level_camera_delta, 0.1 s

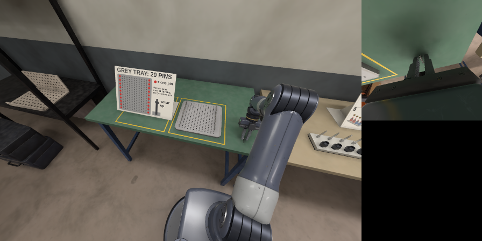R 386 649 410, -10 91 -41, 97 0 -24, 16. Base. Camera 665, 0 77 64, 100 0 0

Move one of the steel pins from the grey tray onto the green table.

R500500500500500500502 B500500500
